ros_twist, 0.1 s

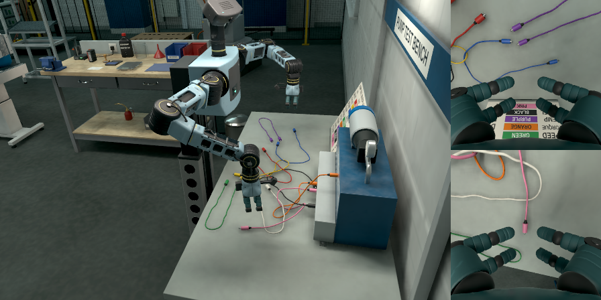R 276 -479 99, 1 0 -100, 33 -94 0, 28, tips 19 -22 109, 19 22 109, -19 23 109, -19 -22 109. L 351 237 185, 0 0 -100, 1 100 0, 29, tips 19 23 109, 19 -23 110, -19 -23 110, -19 23 110. Base. Camera 482 -1443 917, -25 83 -50, 97 25 -6

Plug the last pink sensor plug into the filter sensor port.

right_twist: {linear: {x: -0.008, y: 0.007, z: -0.216}, angular: {x: 0.00, y: 0.01, z: -0.15}}
right_gripper: {position: 0.017}
right_thumb: {thumb_x: 0.000, thumb_y: -0.028, thumb_z: 0.020}
right_index: {index_x: 0.000, index_y: 0.057, index_z: 0.029}
right_middle: {middle_x: 0.000, middle_y: 0.047, middle_z: 0.029}
right_ring: {ring_x: 0.000, ring_y: -0.047, ring_z: 0.029}
left_twist: {linear: {x: 0.000, y: 0.000, z: 0.000}, angular: {x: 0.00, y: 0.00, z: 0.00}}
left_gripper: {position: 0.029}
left_thumb: {thumb_x: 0.000, thumb_y: 0.000, thumb_z: 0.000}
left_index: {index_x: 0.000, index_y: 0.000, index_z: 0.000}
left_middle: {middle_x: 0.000, middle_y: 0.000, middle_z: 0.000}
left_ring: {ring_x: 0.000, ring_y: 0.000, ring_z: 0.000}
cmd_vel: {linear: {x: 0.000, y: 0.000}, angular: {z: 0.00}}
